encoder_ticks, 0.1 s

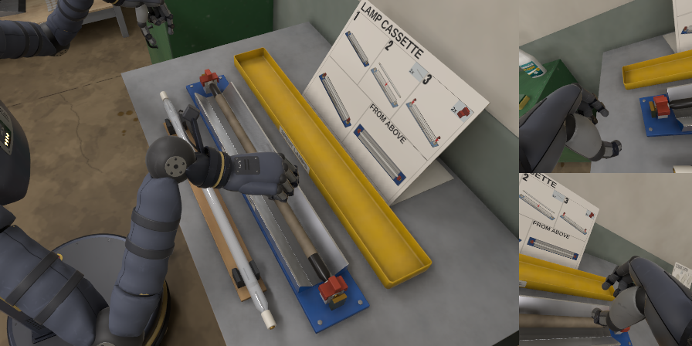R joints 36 41 -11 122 20 -91 43, 580 -325 187, 42 -1 -91, 86 -32 40, 20, tips 15 22 125, 16 71 126, 6 43 74, -10 40 67, -21 39 60. L joints 33 45 -8 129 41 -103 58, 505 283 155, 17 -24 -96, -93 -37 -7, 29, tips 15 -14 125, 15 -71 126, 6 -44 74, -10 -40 67, -21 -39 60. Torso joints 655. Base. Camera 386 -701 779, 23 56 -79, 92 -38 -1
2453,2516,1922,3439,2277,1009,2542,20,15,22,125,16,71,126,6,43,74,-10,40,67,-21,39,60,2420,2560,1958,3516,2515,877,2706,29,15,-14,125,15,-71,126,6,-44,74,-10,-40,67,-21,-39,60,655,0,0,2048

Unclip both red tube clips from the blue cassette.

2463,2561,1917,3371,2325,1050,2453,15,15,24,124,16,66,125,6,44,74,-10,40,66,-21,39,59,2546,2588,1784,3490,2499,834,2732,19,15,-23,125,15,-69,126,6,-44,75,-10,-40,66,-21,-39,59,655,0,0,2048
